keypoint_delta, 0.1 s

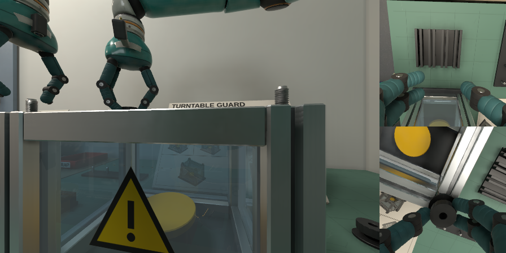R -128 -40 272, 0 100 1, -96 0 -28, 24, tips 0 -22 146, 12 19 146, -12 19 146. L -302 -63 232, 0 100 -1, 19 1 98, 43, tips 0 31 145, 12 -30 146, -12 -30 146. Base. Head -17 0. Camera 174, 0 0 100, 100 0 0

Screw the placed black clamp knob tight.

R500500500486500492513500509t500507498i500495499m500495498 L500500500501500505499500496t500501500i500501500m500501500 B500500500 E501500
